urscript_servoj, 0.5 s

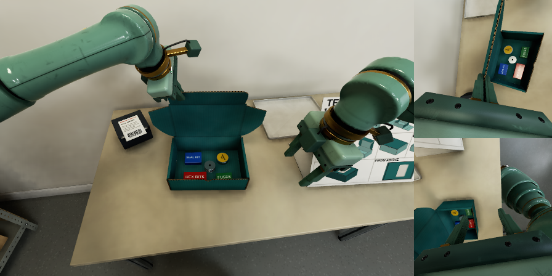R joints 88 62 -84 130 -119 97 -62, 364 -205 237, 0 21 -98, -98 -17 -4, 66. L joints 86 31 -74 100 96 -95 4, 553 73 291, 39 -26 -88, -91 -1 -40, 2. Torso joints 357. Base. Head 0 50. Camera 136 0 609, 64 0 -77, 0 -100 0
servoj([1.5310, 1.0818, -1.4635, 2.2702, -2.0684, 1.6866, -1.0795]) # right
rq_move(102) # right
servoj([1.5075, 0.5345, -1.2923, 1.7523, 1.6817, -1.6534, 0.0647]) # left
rq_move(250) # left
set_torso([0.357])
set_base([0.000, 0.000, 0.0000])
set_head([0.0015, 0.8735])

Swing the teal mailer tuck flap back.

servoj([1.5314, 1.0813, -1.4640, 2.2704, -2.0696, 1.6872, -1.0790]) # right
servoj([1.3660, 0.6207, -1.3275, 2.0513, 1.1321, -1.5571, 0.2051]) # left
rq_move(254) # left
set_base([0.000, 0.000, 0.0001])
